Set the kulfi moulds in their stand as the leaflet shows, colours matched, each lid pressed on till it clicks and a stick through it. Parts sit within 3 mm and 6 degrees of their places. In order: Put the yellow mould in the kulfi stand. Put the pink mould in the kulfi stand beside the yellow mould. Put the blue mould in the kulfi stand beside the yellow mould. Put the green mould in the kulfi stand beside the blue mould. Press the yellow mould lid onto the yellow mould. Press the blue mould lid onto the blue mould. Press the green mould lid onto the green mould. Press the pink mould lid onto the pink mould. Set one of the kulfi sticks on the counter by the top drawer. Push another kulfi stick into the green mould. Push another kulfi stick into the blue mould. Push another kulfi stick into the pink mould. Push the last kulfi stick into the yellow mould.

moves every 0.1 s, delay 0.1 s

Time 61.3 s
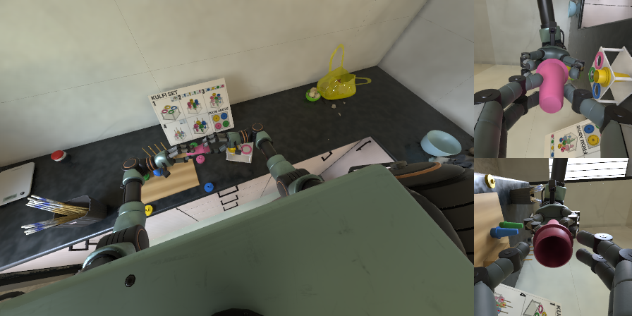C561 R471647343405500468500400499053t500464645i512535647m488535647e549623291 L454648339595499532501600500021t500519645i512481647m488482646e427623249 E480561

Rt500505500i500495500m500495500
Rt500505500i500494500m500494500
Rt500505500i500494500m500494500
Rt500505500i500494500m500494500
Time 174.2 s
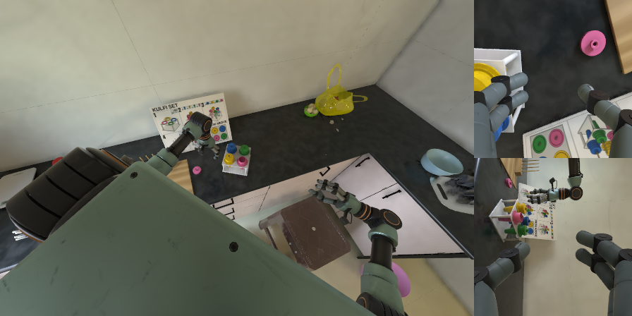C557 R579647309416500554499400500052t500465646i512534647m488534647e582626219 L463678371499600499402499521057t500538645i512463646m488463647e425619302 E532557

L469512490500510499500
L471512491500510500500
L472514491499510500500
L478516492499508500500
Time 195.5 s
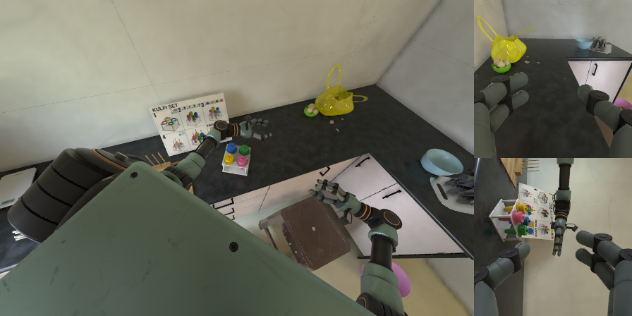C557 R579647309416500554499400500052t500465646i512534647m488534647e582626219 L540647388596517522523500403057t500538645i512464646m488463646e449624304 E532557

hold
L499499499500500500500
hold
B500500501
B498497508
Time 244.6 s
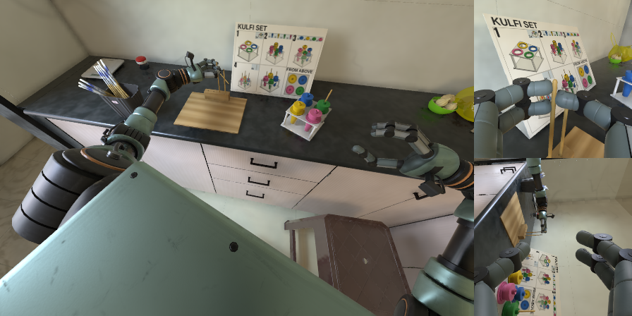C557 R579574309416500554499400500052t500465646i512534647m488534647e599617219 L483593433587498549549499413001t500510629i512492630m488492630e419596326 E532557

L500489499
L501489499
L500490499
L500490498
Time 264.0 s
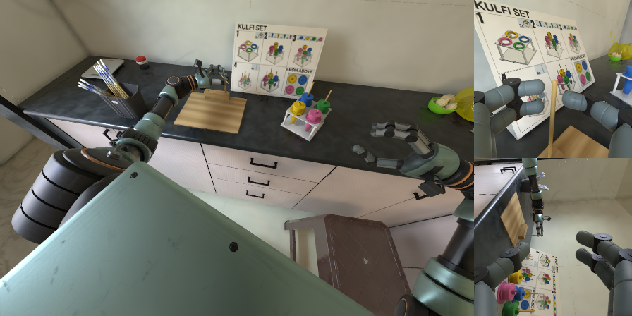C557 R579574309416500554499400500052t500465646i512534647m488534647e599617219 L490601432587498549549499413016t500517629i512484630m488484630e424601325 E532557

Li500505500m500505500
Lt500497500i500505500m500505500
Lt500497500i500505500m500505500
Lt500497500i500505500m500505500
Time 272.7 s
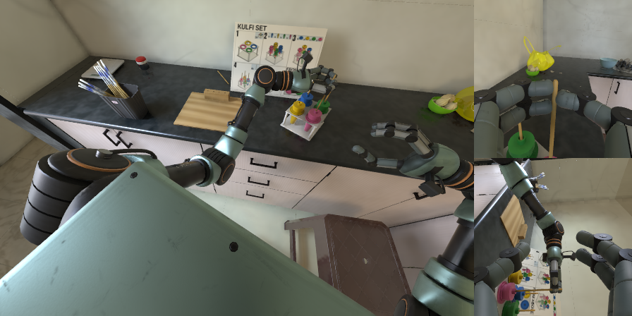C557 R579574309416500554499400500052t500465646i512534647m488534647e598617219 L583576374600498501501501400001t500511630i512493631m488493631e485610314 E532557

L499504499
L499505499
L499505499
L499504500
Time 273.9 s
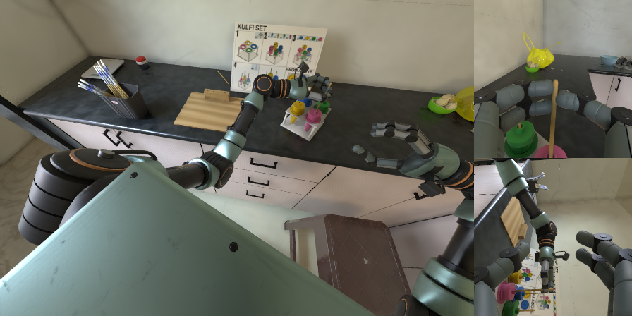C557 R579574309416500554499400500052t500465646i512534647m488534647e598617219 L583583374600498501501501400001t500511630i512493631m488493631e483613312 E532557

L499504499
L499504499
L499505499
L499505499
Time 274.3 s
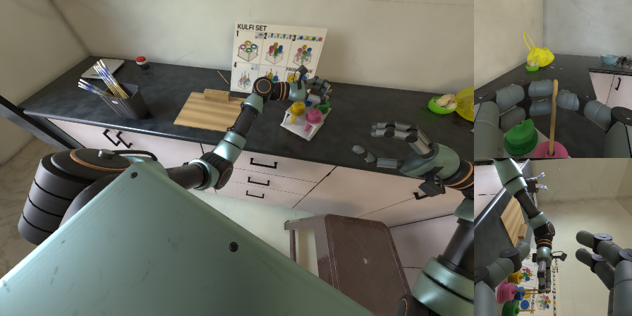C557 R579574309416500554499400500052t500465646i512534647m488534647e598617219 L583585374600498501501501400001t500511630i512493631m488493631e483613311 E532557

L499504499
L499504499
L499504500
L499504500
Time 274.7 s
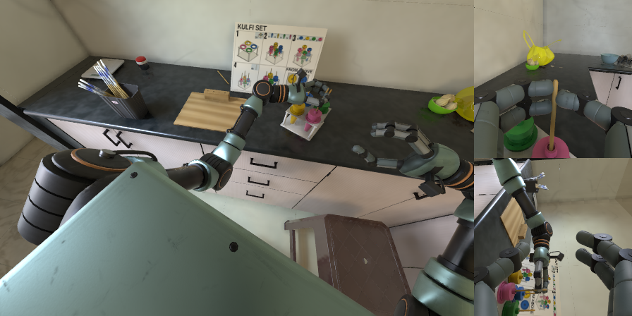C557 R579574309416500554499400500052t500465646i512534647m488534647e598617219 L583588374600498501501501400001t500511630i512493631m488493631e483614311 E532557

L498504499
L498504499
L499504499
L499504499
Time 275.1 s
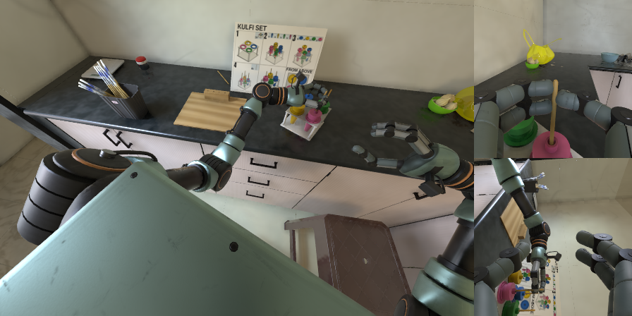C557 R579574309416500554499400500052t500465646i512534647m488534647e598617219 L582590374600498501501501400001t500511630i512493631m488493631e482614310 E532557

L499504499
L499505499
L499505499
L499504499
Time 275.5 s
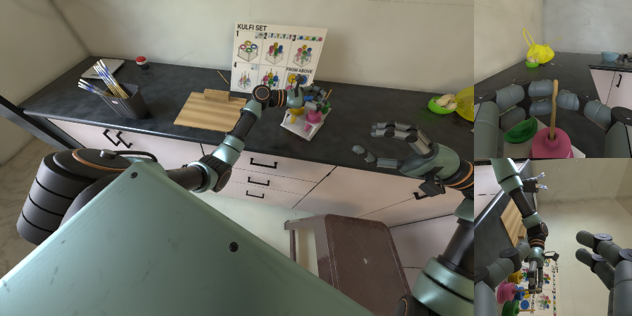C557 R579574309416500554499400500052t500465646i512534647m488534647e598617219 L583593374600498501501501400001t500511630i512493631m488493631e482615310 E532557

L499504499
L500504499
L500504499
L499504499
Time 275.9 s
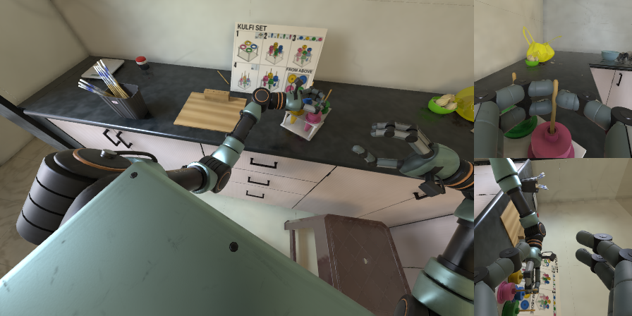C557 R579574309416500554499400500052t500465646i512534647m488534647e598617219 L583595374600498501501501400001t500511630i512493631m488493631e482615309 E532557

L498504500
L499503500
hold
L499500499
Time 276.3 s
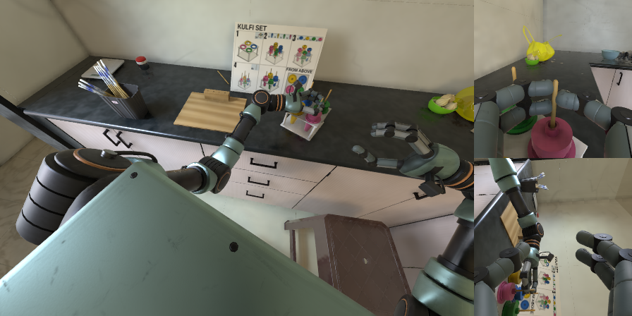C557 R579574309416500554499400500052t500465646i512534647m488534647e598617219 L583597374600498501501501400001t500511630i512493631m488493631e481615309 E532557

L499501499
hold
L499500500
L499501500
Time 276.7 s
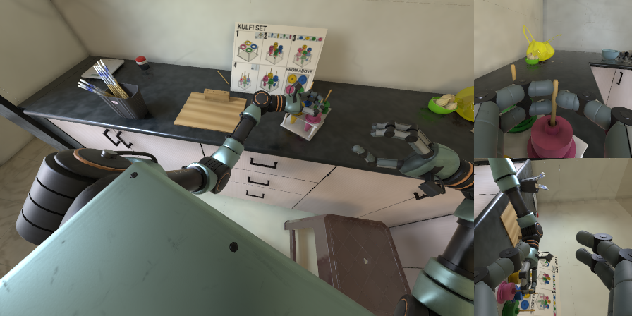C557 R579574309416500554499400500052t500465646i512534647m488534647e598617219 L583598374600498501501501400001t500511630i512493631m488493631e481616309 E532557

hold
L499500499
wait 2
Lt500498499i500501499m500501499
Lt500501500i500501500m500501500
Lt500502500i500498500m500498500
Lt500503500i500497500m500497500
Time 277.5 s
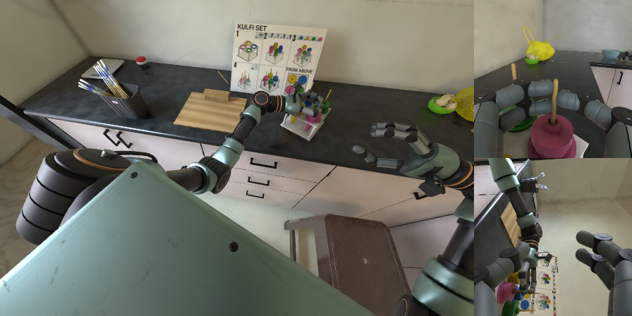C557 R579574309416500554499400500052t500465646i512534647m488534647e598617219 L583598375600498501501501400002t500512630i512493631m488493631e481616309 E532557

Lt500504500i500496500m500496500
Lt500506500i500492500m500492500
Lt500504500
Li500495500
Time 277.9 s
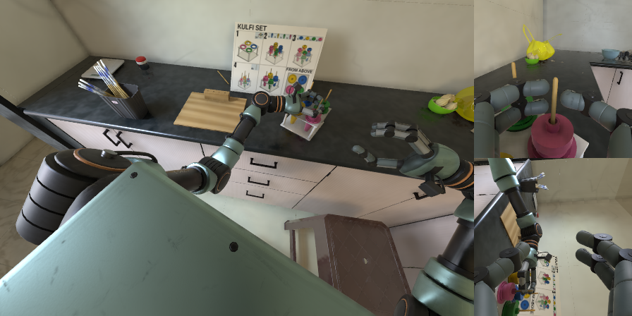C557 R579574309416500554500400500052t500465646i512534647m488534647e598617219 L583599374600498501501501400013t500517630i512487631m488487631e481616309 E532557

hold
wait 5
L498499500
hold
hold
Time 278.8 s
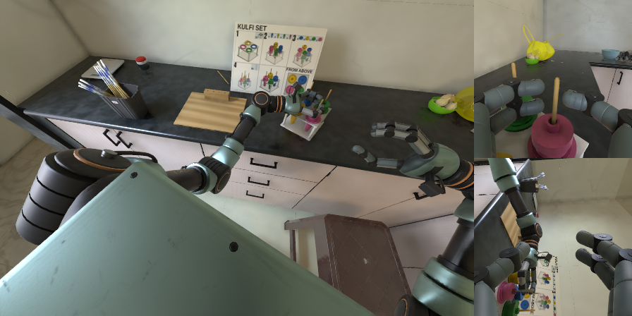C557 R579574309416500554499400500052t500465646i512534647m488534647e598617219 L582599375600498501501501400018t500518630i512483631m488483631e481616309 E532557

hold
L497492499
L494485499
L490478500
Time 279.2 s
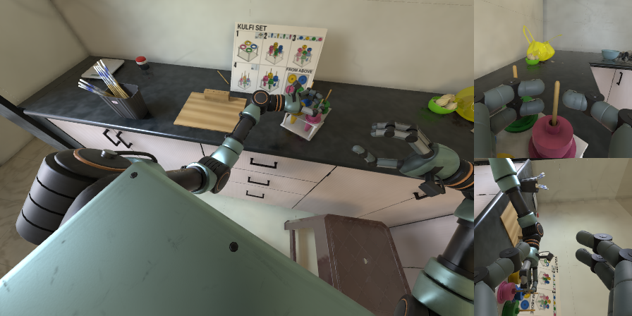C557 R579574309416500554500400500052t500465646i512534647m488534647e598617219 L582597375600498501501501400018t500518630i512483631m488483631e481616309 E532557

L485473501
L479470503500500501500
L475471505500499501500
L472479511499497501500
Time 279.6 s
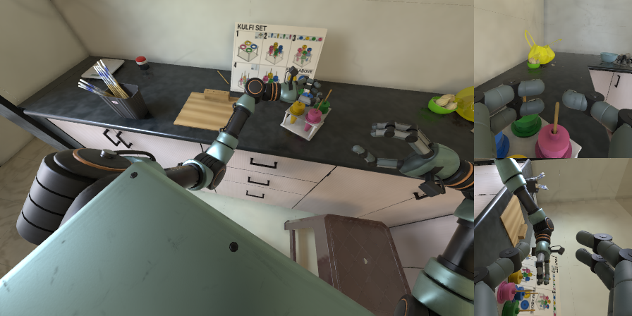C557 R579574309416500554500400500052t500465646i512534647m488534647e598617219 L575585376600499501501501400018t500518630i512483631m488483631e477615312 E532557

L468486516499495502500
L466490518499493503500
L465491518499493503500
L465491518500493503500
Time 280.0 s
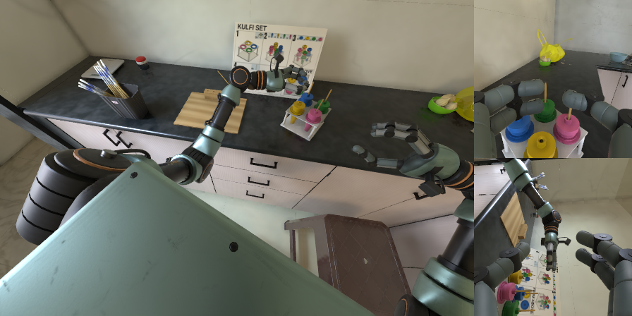C557 R579574309416500554500400500052t500465646i512534647m488534647e598617219 L561580383599504510510500400018t500518630i512483631m488483631e467614317 E532557

L466491518500493503500
L466491519499493503500
L466491519499493503500
L468492517499494503500
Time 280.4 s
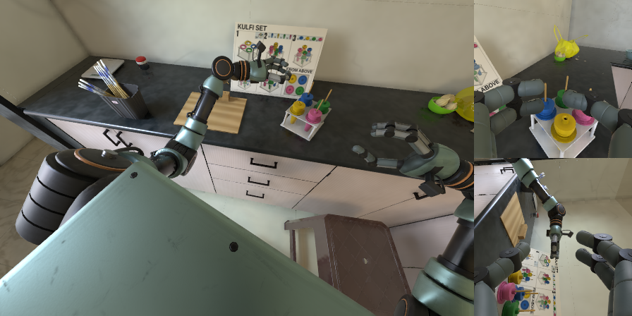C557 R579574309416500554499400500052t500465646i512534647m488534647e599617219 L546576392598509520520499402018t500518630i512483631m488483631e453612322 E532557

L471493515499495503500
L478495512500496502500
L486496508500497501500
L493498503500498501500
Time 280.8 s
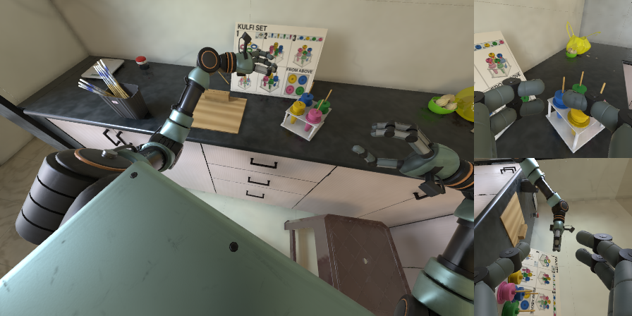C557 R579574309416500554499400500052t500465646i512534647m488534647e599617219 L534574399595513527527499404018t500518630i512483631m488483631e441607326 E532557

L498498500
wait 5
L500499498
hold
hold
hold
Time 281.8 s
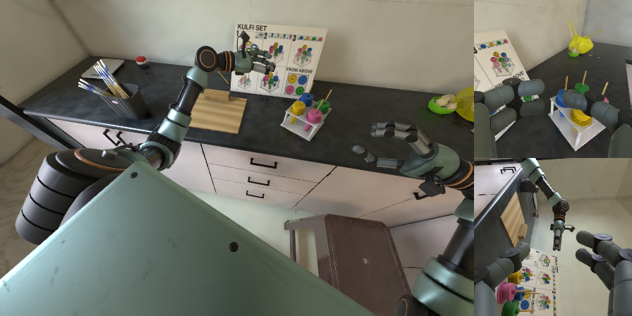C557 R579574309416500554499400500052t500465646i512534647m488534647e599617219 L534574400595513528528499404018t500518630i512483631m488483631e441607326 E532557

B500502497
B499509489
B497519477
B496529464
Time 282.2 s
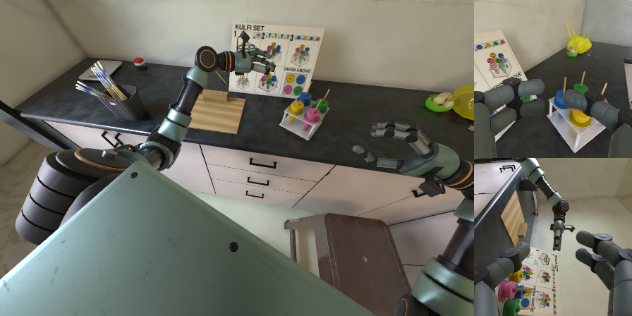C557 R579574309416500554500400500052t500465646i512534647m488534647e599617220 L534574400595513528528500404018t500518630i512483631m488483631e440607326 E532557

B496537454
B496546443
B495552435
L499500501 B495557429
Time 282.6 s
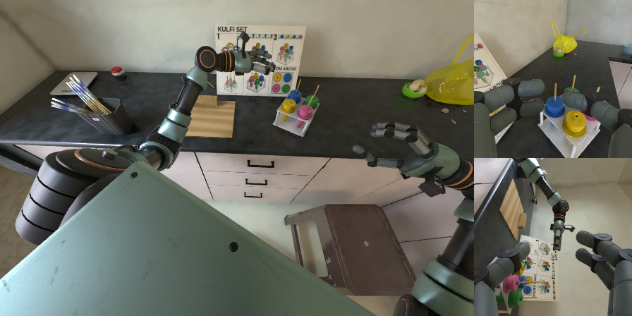C557 R579574309416500554500400500052t500465646i512534647m488534647e601617221 L534574400595513528528500404018t500518630i512483631m488483631e440607324 E532557

B495559427
B496560426
B496560425
B496559426
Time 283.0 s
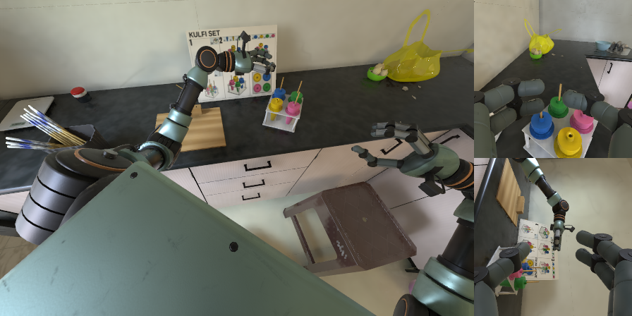C557 R579574309416500554499400500052t500465646i512534647m488534647e602617221 L534574400595513528528500404018t500518630i512483631m488483631e441607324 E532557

B495553433
B495549438
B496543446
B497534458
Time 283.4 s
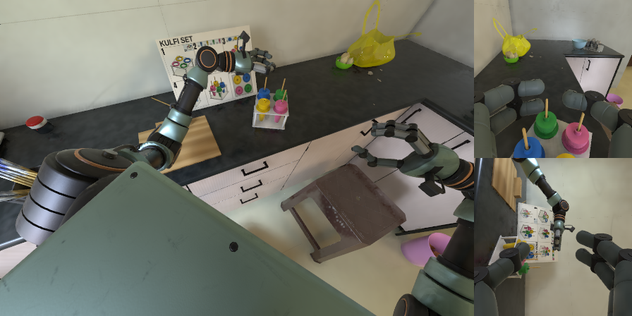C557 R579574309416500554499400500052t500465646i512534647m488534647e601617220 L534574400595513528528499404018t500518630i512483631m488483631e442607324 E532557

B497525469
B498516480
B499506492
hold
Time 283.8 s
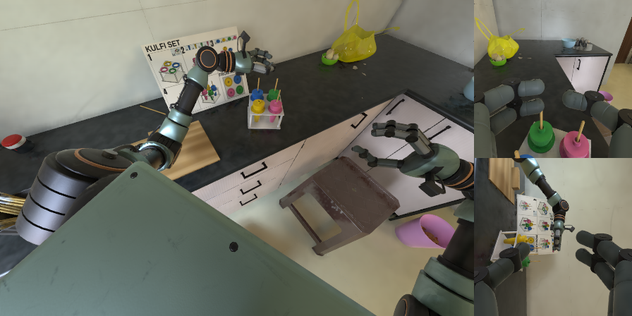C557 R579574309416501554499400500052t500465646i512534647m488534647e600617219 L534574400595513528528499404018t500518630i512483631m488483631e442607326 E532557

hold
hold
hold
hold
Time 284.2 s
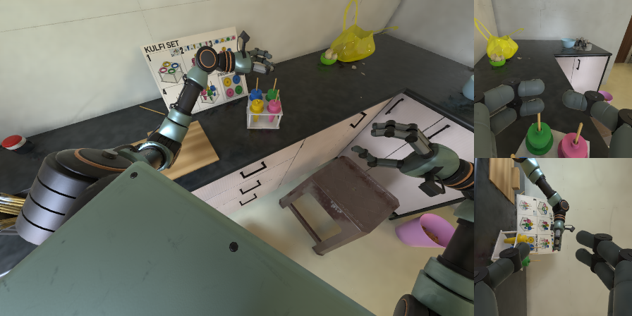C557 R579574309416500554500400500052t500465646i512534647m488534647e598617219 L534574400595513528528499404018t500518630i512483631m488483631e441607326 E532557

hold
hold
L498501498501500502500
L496503498501501503500
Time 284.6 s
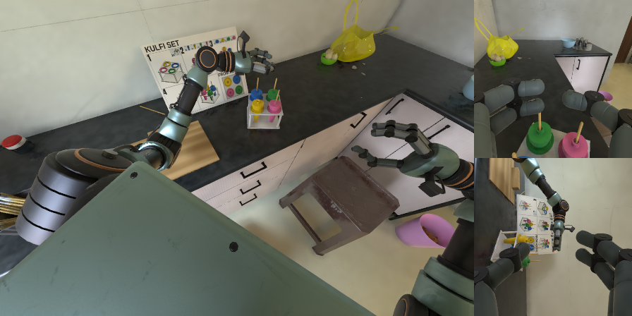C557 R579574309416500554499400500052t500465646i512534647m488534647e599617219 L534574400595513528528500404018t500518630i512483631m488483631e441607326 E532557

L495504499501501504500
L494505499502501505500
L493507498502502507500
L491509498503502508500
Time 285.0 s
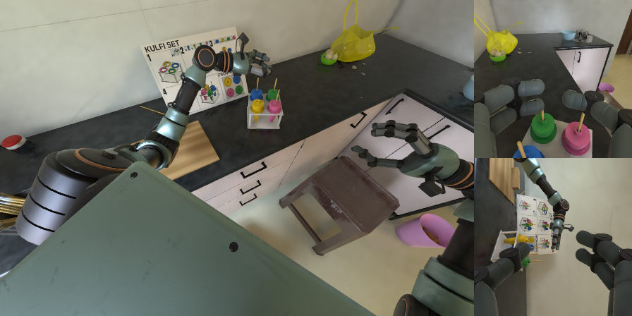C557 R579574309416500554499400500052t500465646i512534647m488534647e599617219 L532577399594519526526504404018t500518630i512483631m488483631e439606327 E532557

L489510498503502509500
L487510497503502510500
L486510497504503511500
L484511497504504512500
